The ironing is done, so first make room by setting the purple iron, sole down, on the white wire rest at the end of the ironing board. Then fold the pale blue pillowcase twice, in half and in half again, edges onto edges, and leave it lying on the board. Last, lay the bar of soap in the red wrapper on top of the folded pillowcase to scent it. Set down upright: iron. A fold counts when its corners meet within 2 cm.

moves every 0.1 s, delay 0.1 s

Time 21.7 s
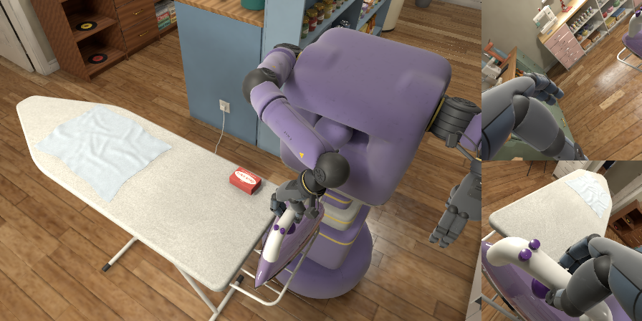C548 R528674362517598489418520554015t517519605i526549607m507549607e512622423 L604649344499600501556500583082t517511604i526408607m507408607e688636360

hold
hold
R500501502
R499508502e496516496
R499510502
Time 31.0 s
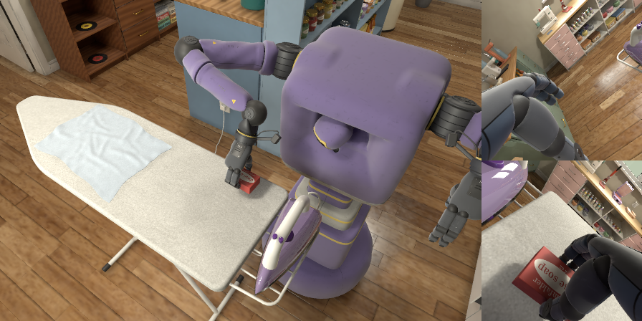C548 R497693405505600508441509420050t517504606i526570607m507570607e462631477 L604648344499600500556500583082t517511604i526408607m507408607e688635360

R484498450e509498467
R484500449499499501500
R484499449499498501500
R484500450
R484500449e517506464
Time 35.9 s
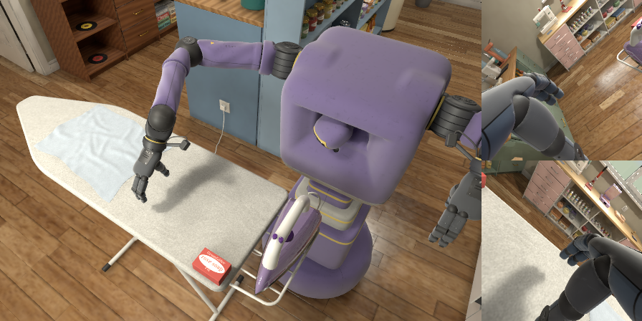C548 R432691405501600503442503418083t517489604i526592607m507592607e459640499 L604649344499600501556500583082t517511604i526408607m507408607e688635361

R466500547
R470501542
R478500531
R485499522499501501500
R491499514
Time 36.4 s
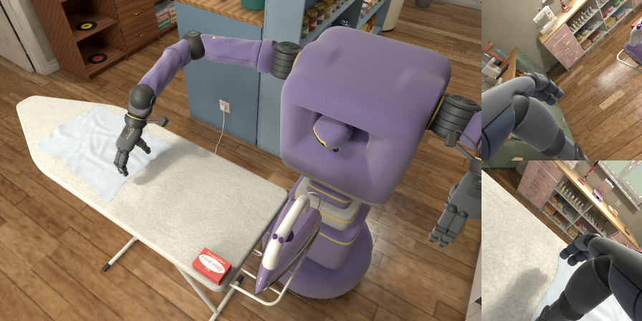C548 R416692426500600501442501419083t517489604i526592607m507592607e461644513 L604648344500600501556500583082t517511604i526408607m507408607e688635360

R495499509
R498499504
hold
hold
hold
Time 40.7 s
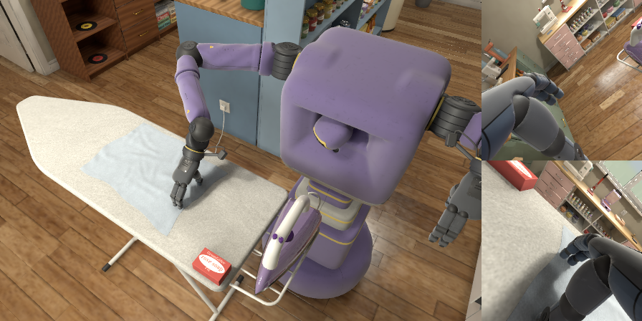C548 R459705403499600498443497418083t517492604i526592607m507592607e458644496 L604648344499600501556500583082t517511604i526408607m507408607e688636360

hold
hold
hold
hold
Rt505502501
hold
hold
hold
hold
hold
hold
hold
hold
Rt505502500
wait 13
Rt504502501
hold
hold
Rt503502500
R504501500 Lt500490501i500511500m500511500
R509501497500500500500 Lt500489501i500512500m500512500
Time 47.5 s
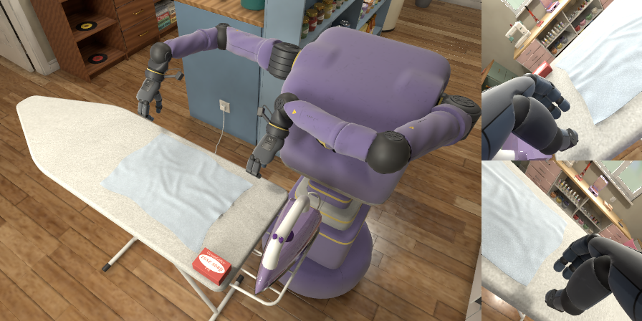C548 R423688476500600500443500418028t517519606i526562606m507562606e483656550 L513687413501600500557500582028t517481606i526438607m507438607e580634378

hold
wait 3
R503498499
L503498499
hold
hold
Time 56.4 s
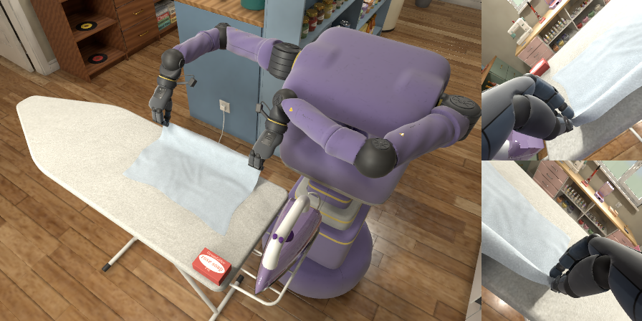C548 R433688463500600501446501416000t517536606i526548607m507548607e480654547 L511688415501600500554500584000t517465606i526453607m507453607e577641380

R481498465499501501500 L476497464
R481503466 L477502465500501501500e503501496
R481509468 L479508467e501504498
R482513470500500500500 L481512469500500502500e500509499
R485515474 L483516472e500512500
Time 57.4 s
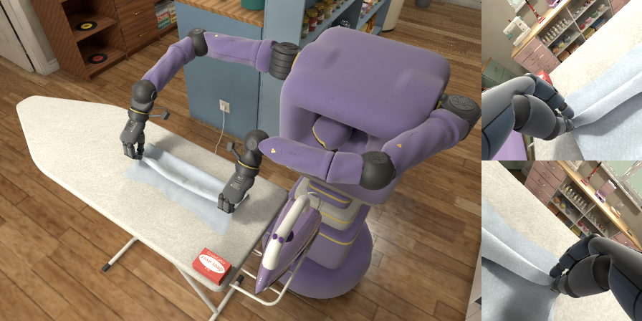C548 R415698435500600500445500416000t517536606i526548607m507548607e463646520 L491697385499600501555500584000t517465606i526453607m507453607e578650379

R493506488 L493507487
R494506487 L493506487
R494505487e494496480 L493506487
R494504489 L494505489500500501500
R496501494t500504499i500498498m500499499 L498503493t500497498i500501498m500500499
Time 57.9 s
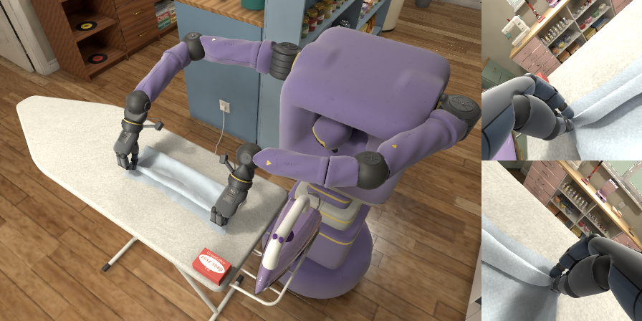C548 R411702428500600500445500416000t517536606i526548607m507548607e460645511 L486702378498600502555500584000t517465606i526453607m507453607e576653382

Rt500494500i500505499m500505499 Lt500506499i500494499m500494499
Rt500488499i500509499m500509499 Lt500512500i500490500m500490500
Rt500486499i500510500m500510500 Lt500513500i500490500m500490500
Rt500490499i500506500m500506500 Lt500508500
hold
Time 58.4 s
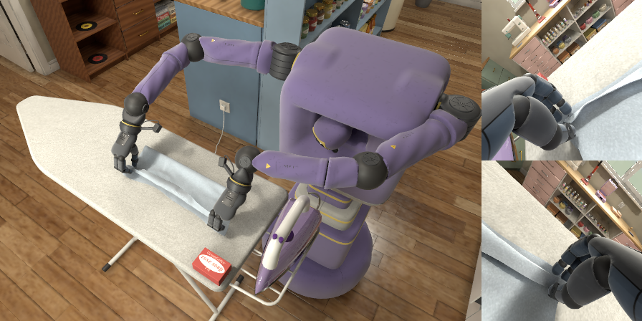C548 R410702428500600500445500416018t517524606i526558607m507558607e460645511 L486702378498600502555500584018t517477605i526443606m507443606e576653382

Lt500501500
R501498500 L501498500
R498497497497500502500 L500497495497500503500
R494497494493500505500 L500497491493500506500
R492497493493500505500 L500498489493500507500
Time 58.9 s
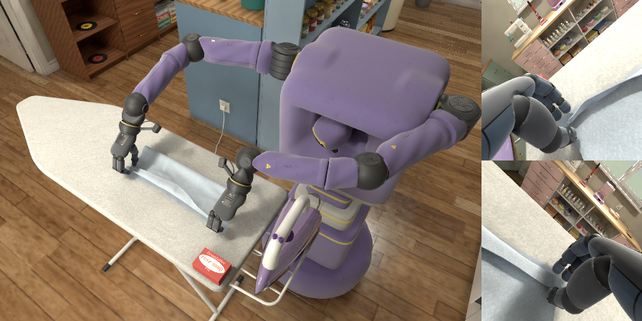C548 R408702426497600495445494416020t517522605i526558607m507558607e460645511 L485701375493600497554506584020t517478605i526442606m507442606e577654381

R493498493495500504500 L499498490495500505500e503508498
R495499492497500502500 L498500491497500503500
R496502493 L498502492
R498503495 L498503495
R500503498 L500504498
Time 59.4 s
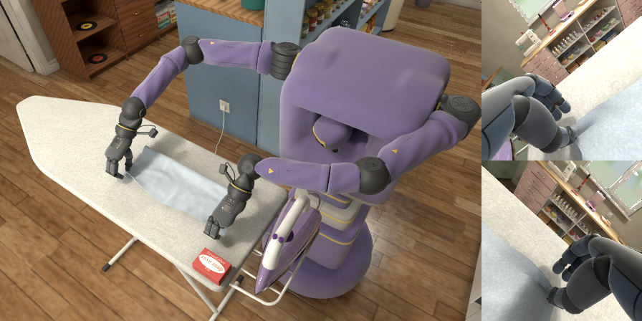C548 R405703422494599490446488417020t517522605i526558607m507558607e459646507 L483703370488599492554513583020t517478605i526442606m507442606e578656381

R501503500 L501504500
R501504500 L501504500
Rt500501500
hold
hold
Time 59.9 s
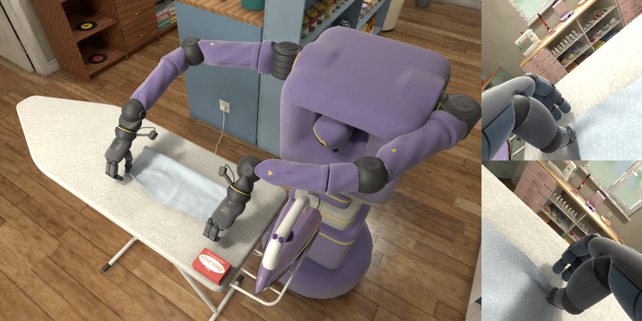C548 R405704422493599490446488417021t516522605i526558607m507558607e459646506 L483704370488599492554513583020t516477605i526442606m507442606e577657381

Rt501501501 L502490500t501501501
L504478501
Rt501502501 L513469508502500499500
L523469516504501497500
Rt500503500 L524477516504501497500
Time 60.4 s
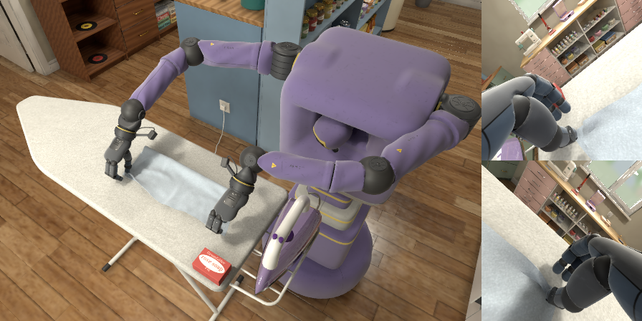C548 R404704422494599490446488417021t517521606i526558607m507558607e459646506 L488693374490599495555510583021t517478606i526442606m507442606e580652376

R502504501 L520486512504500497500e508491489
L512493507
Rt501503499
hold
hold
hold
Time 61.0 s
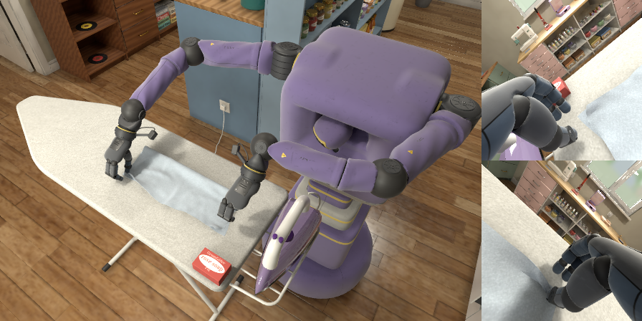C548 R405704422494599490446488417020t517522606i526558607m507558607e459646506 L494690377493600498555505583021t517478606i526442606m507442606e583649373

hold
R502492501 L507492502
R503480499t501497499i500506500m500506500 L515483505
R511467493t500490500i500510500m500510500 L525471508501500500500
R523464487499501500500t500489500 L532463510501500499500e516471485
R534475480500506499500 L536459510e519457486
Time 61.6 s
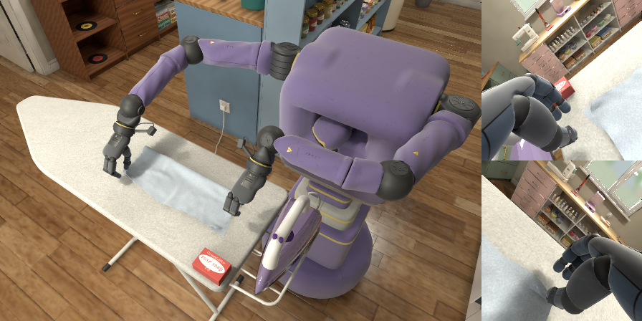C548 R407695420494599490445488417031t517518605i526565607m507565607e460643508 L501681380493600499555505583021t517478606i526442606m507442606e588642367

R542490474501511498500 L538459509500500499500e521459488
R547497469502514498500 L543460506501500498500e527470485
R550497467502515498500 L549461502501500498500e530476484
R552497466502515497500e498489462 L554465496e539472483
R552496466501516497500e500488456 L558471490501500498500e547474482
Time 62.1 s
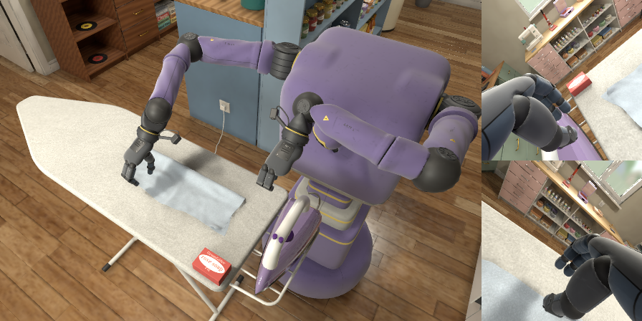C548 R431691404496600494428493431040t517513605i526568607m507568607e459638496 L524660383495600499555504583021t517478606i526442606m507442606e605624359

R551496466501516497500e503489451 L559477485e551485481
R551498466502515497500e507491445 L560483480501500498500
R550498466502515497500e511493444 L560485478
R549498468501515497500e515495445 L560486478500500498500
R544500472501513497500e518496449 L559486478500500498500
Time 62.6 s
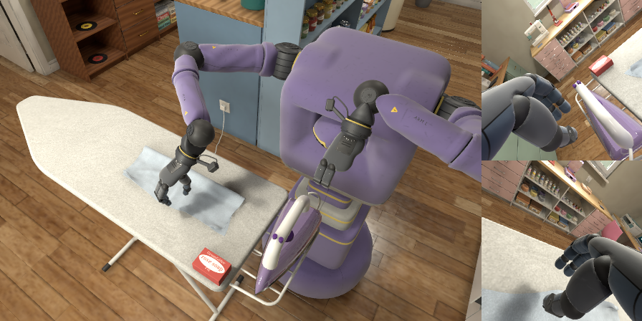C548 R459690386500600498411499454040t517513605i526568607m507568607e463633469 L556650373497600500555502583021t517478606i526442606m507442606e636620350

R539502474501512498500 L558487478501500498500
R536506475501511498500 L551488481
R534510476501511498500 L542490485500500498500
R528510480501509498500 L529493490
R521508484501507499500 L518495494
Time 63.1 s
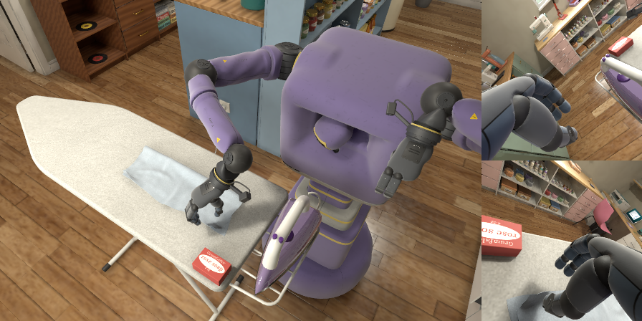C548 R479694372504600501403504475040t517513605i526568607m507568607e475636447 L583644363499600500556500583021t517478606i526442606m507442606e663625351

R512505491501504499500 L509497498
R504501498e505500494
Re501499499
R499499502499500500500
hold
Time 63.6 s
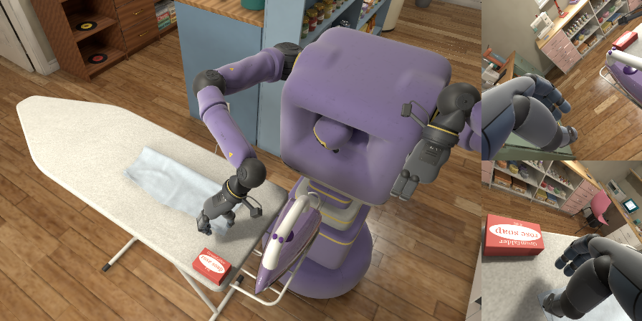C548 R484696368505600501402505480040t517513605i526568607m507568607e478636443 L586644362500600500556500583021t517478606i526442606m507442606e665625351

R500499501
hold
hold
R499499502 L499499502
hold
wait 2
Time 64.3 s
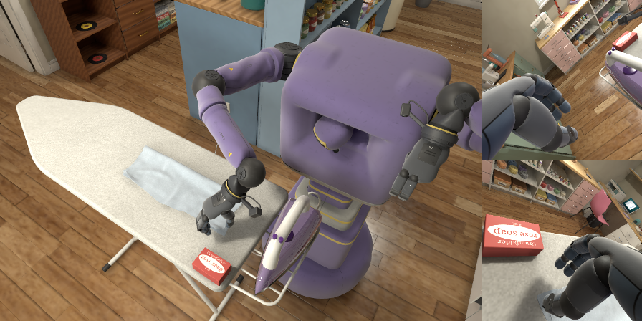C548 R483696368505600501402505480040t517513605i526568607m507568607e477636443 L586644362500600500555500583021t517478606i526442606m507442606e665625351

R500506505497496498500
R500514509494492495500
R500515508496494496500
R501512504498497498500
R502510502
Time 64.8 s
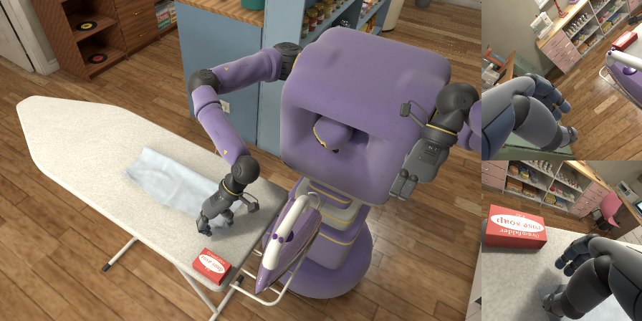C548 R483701371510599496404509472040t517513605i526568607m507568607e473640448 L586644362500600500555500583021t517478606i526442606m507442606e665625351

R501509502
R500505501
hold
hold
hold
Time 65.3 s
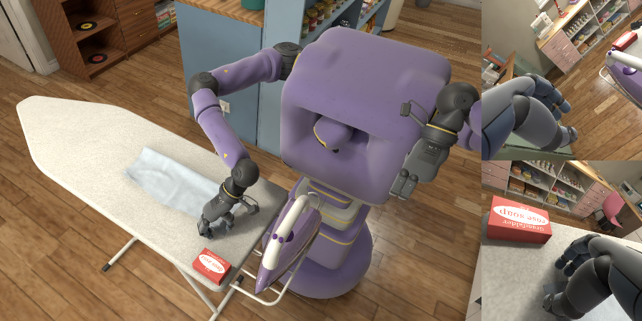C548 R483704371510599496404508472039t517513605i526567606m507567606e473642448 L586644362500600500555500583021t517478606i526442606m507442606e665625351

R501499502e501497499
R502497503m500502500
R503496504
R503496505m500501500 L500498502
R503497506
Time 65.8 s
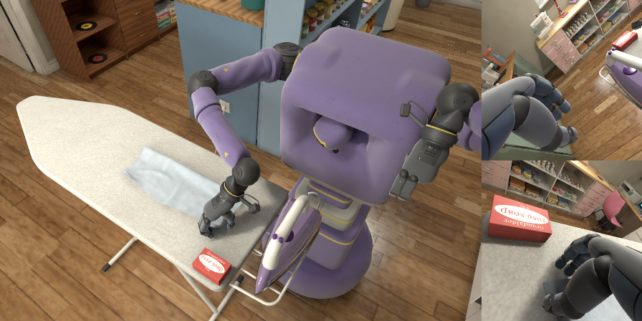C548 R484704372510599496405509471040t517512605i526568606m507568606e473640449 L586644362500600500555500583021t517478606i526442606m507442606e664625351

R504498507
R504499507
R504499506
R504499506
R504498506
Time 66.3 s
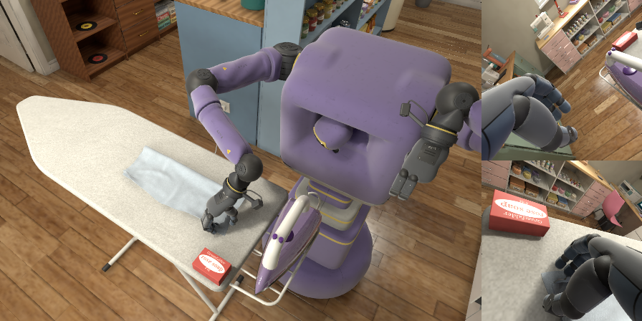C548 R486704375510599496405509472040t517512605i526568606m507568606e472640450 L586644362500600500555500583021t517478606i526442606m507442606e664625351

hold
R501499502
hold
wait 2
R502498502
R504498502
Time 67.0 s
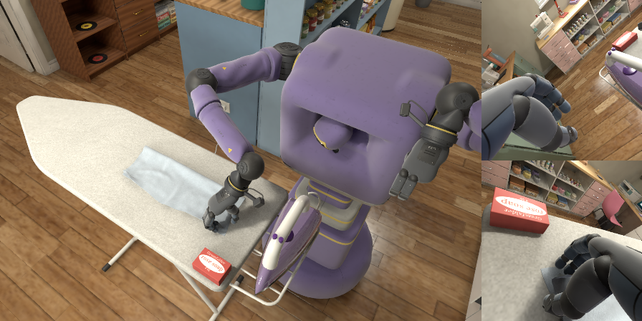C548 R487704376510599496405509472040t517512605i526568606m507568606e471640451 L586644362500600500555500583021t517478606i526442606m507442606e664625351

R505498500499501499500
R506498498
R505498498499501498500
R505498498499501498500
R504498498499501498500
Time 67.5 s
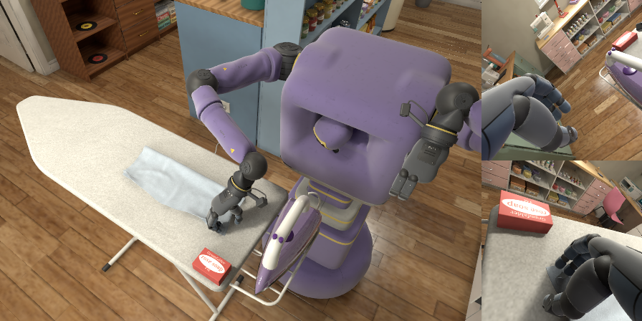C548 R490703375513599494404511473040t517512605i526568606m507568606e472640449 L586644362500600500555500583021t517478606i526442606m507442606e664625351

R504498498499501499500
R505498498499501499500
R505497498499501498500
R504497498499501498500
R504497498499501499500
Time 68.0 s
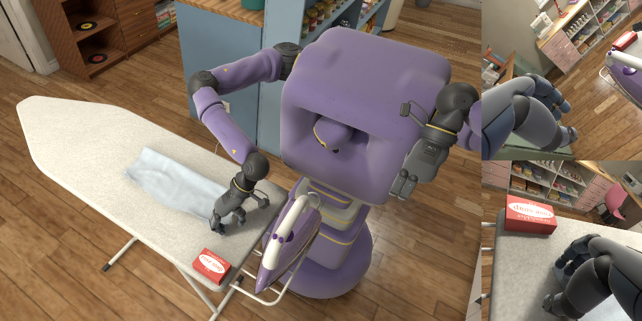C548 R492702373516598492404513475040t517512605i526568606m507568606e473641448 L586644362500600500555500583021t517478606i526442606m507442606e664625351

R503498499
hold
hold
R499495498
R497490495
R495483496500498505500e505489495
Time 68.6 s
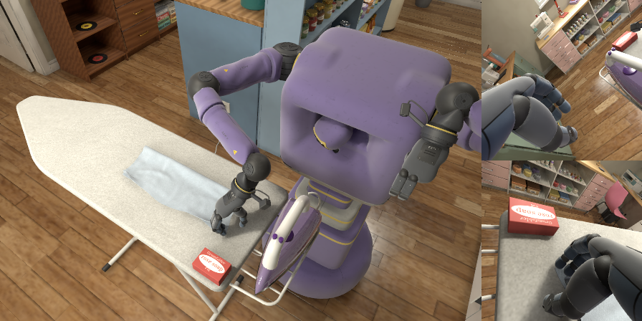C548 R492701371516598492404514475040t517512605i526568606m507568606e474640447 L586644362500600500555500583021t517478606i526442606m507442606e664625351

R493480500501496510500
R487485507501494514500
R481493513501494515500
R479499514501495514500
R482501512501495512500
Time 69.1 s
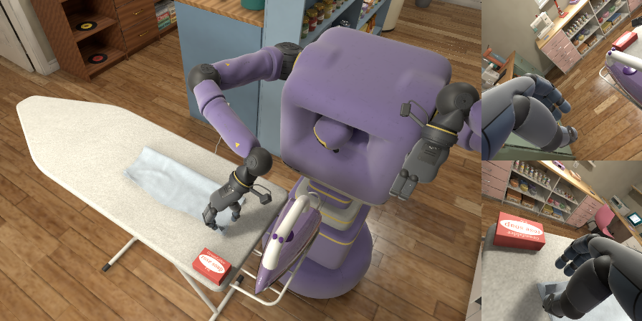C548 R485695374495600494406494467040t517512605i526568606m507568606e473635450 L586644362500600500555500583021t517478606i526442606m507442606e664625351

R490501507501497507500
hold
hold
hold
R499505501
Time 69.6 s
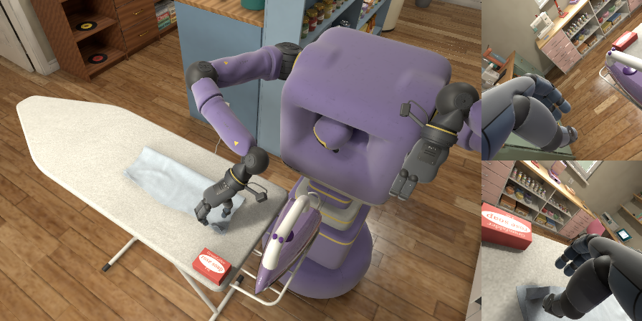C548 R481696376487599495408486463040t517512605i526568606m507568606e472634451 L586644362500600500555500583021t517478606i526442606m507442606e664625351

R497511501e501505497
R495512500e501505497
R495509498
R496507496
R496504495
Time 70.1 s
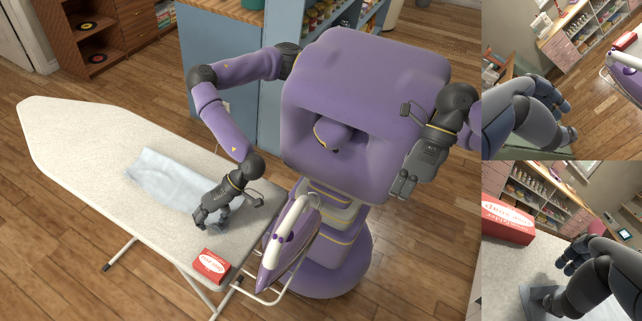C548 R478702375487599495408486464040t517512605i526568606m507568606e472637450 L586644362500600500555500583021t517478606i526442606m507442606e664625351

R496502495
R497502496
R499503497
R500503499
R501502499
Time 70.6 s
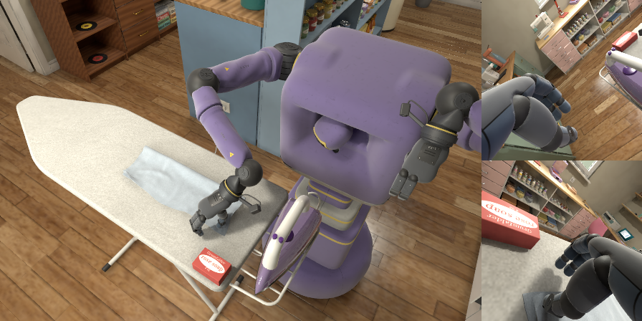C548 R477704372487599495408486463040t517512605i526568606m507568606e473639448 L586644362500600500555500583021t517478606i526442606m507442606e664625351

R503500498
hold
hold
hold
R501489501t502500501
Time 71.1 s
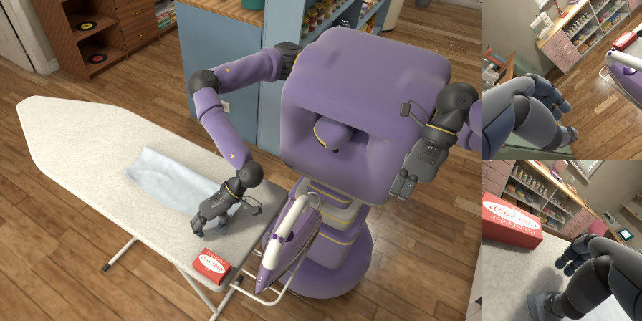C548 R478704371487599495408486464040t516513605i526568606m507568606e473639448 L586644362500600500555500583021t517478606i526442606m507442606e664625351

R499477502t502496501i500503500m500503500
R492467510500501500500e495482512
R483465521500503500500t500498500e490480522
R471475535500510499500e485487531
R462488544499518497500e483496535
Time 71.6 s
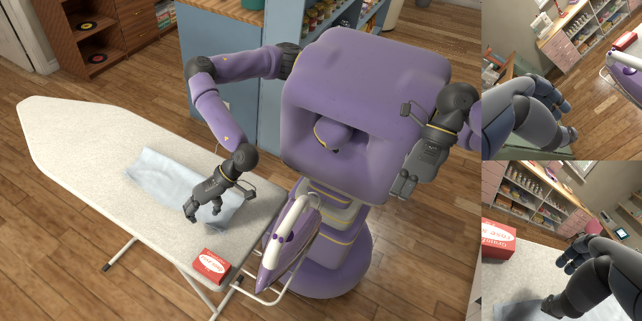C548 R470690380488599496405487470046t517510606i526571606m507571606e469631457 L586643362500600500555500583021t517478606i526442606m507442606e664625351

R458495548499522496500e484502535
R458495549500523497500e486501537
R459495549500522497500e489501535
R459495549500522497500
R459496549500523497500
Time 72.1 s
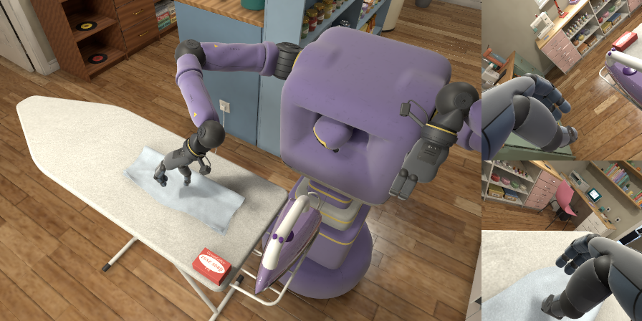C548 R447688406493600499401493511046t517510606i526571606m507571606e461632478 L586643362500600500556500583021t517478606i526442606m507442606e664625351

R458495549500523497500
R460495547500521497500e497502528
R463496544500520497500
R470496536500517498500
R478498527500512498500
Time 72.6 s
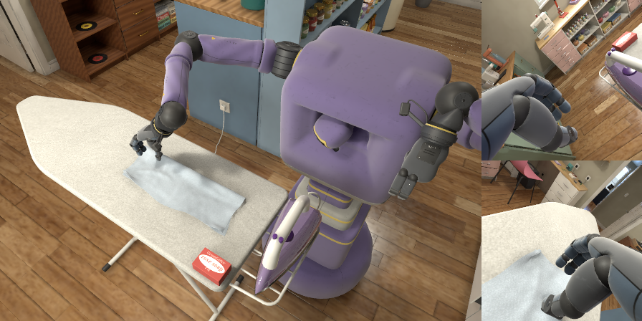C548 R426686430499600500412499548046t517510606i526571606m507571606e459634494 L585643362500600500555500583021t517478606i526442606m507442606e665625351

R487497517500507499500
R493497509500504500500
R498497504
hold
hold
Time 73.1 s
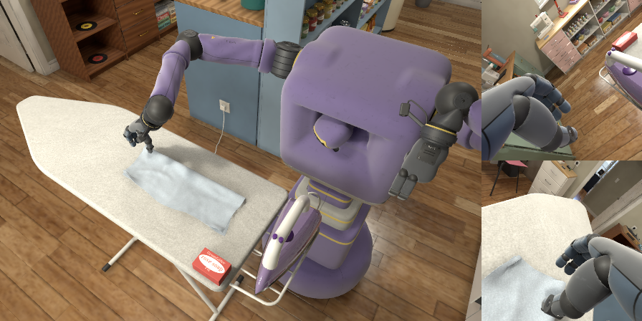C548 R422686435500600500416500555046t517510606i526571606m507571606e459635496 L585643362500600500555500583021t517478606i526442606m507442606e665625351

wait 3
R502499500
hold
hold
R501498500
hold
R500500501
R497508501
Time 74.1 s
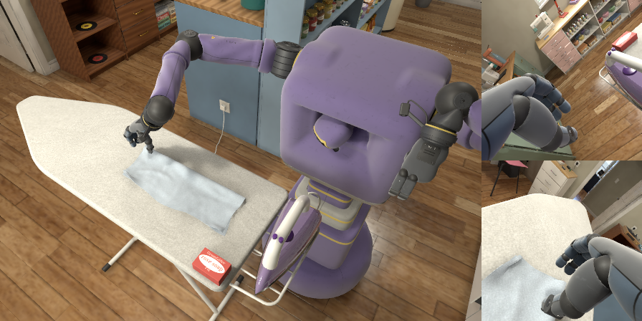C548 R422686434500600500416500554046t517510606i526571606m507571606e459635496 L585643362500600500555500583021t517478606i526442606m507442606e665625351

R493516501
R490522500
R489524500
R492519501
R496513501
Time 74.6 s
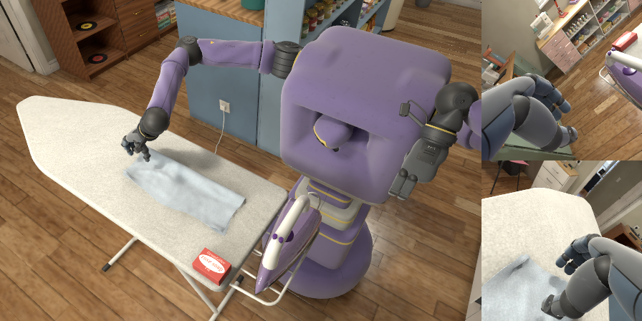C548 R417697434500600500416500555046t517510606i526571606m507571606e459639494 L585644362500600500555500583021t517478606i526442606m507442606e665625351

R499510501
R500510500e500500495
R500509500
R500508500
R501508501
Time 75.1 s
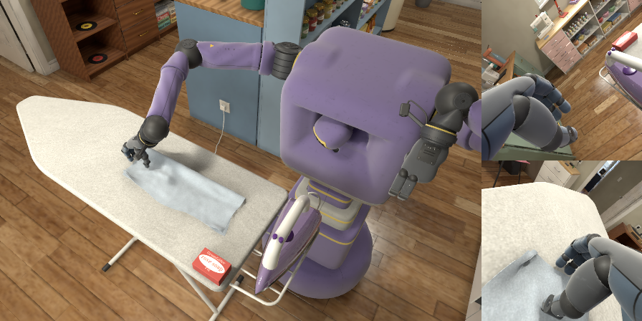C548 R416703434500600500416500555046t517510606i526571606m507571606e458640492 L585644362500600500555500583021t517478606i526442606m507442606e664625351

R501508501
R501505501
hold
hold
Rt500499500
Rt500505500i500495500m500495500
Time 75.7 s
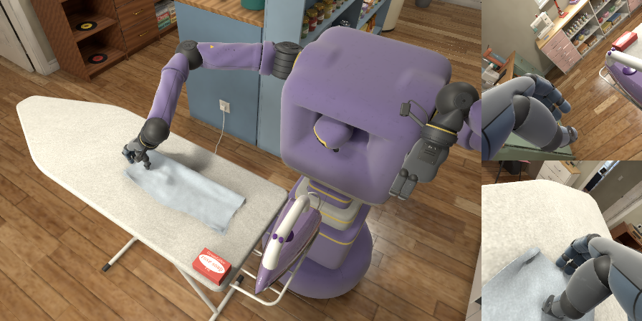C548 R416705434500600499416501555046t517510606i526571606m507571606e458641492 L586644362500600500555500583021t517478606i526442606m507442606e664625351

hold
Ri500495500m500495500
Ri500495500m500495500
Rt500505500i500495500m500495500
Ri500495500m500495500
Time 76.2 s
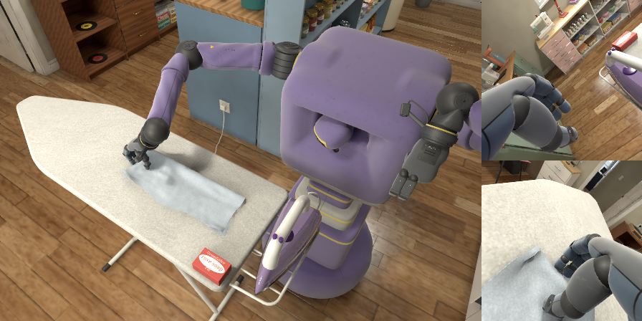C548 R416705434500600499416501555037t516511606i526564606m507564606e458641492 L586644362500600500555500583021t517478606i526442606m507442606e664625351

Rt501500500i500495500m500495500
Ri500495500m500495500
Ri500495500m500495500
Ri500495500m500495500
Ri500495500m500495500
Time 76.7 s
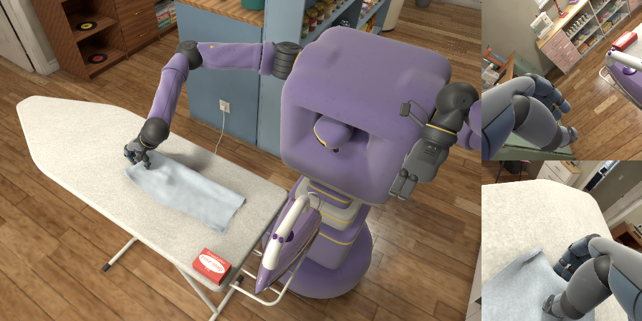C548 R416705434500600499416501555030t516510606i526556606m507556606e458641492 L586644362500600500555500583021t517478606i526442606m507442606e664625351

Ri500495500m500495500
Ri500495500m500495500
Rt500501500i500495500m500495500
Ri500495500m500495500
Ri500495500m500495500
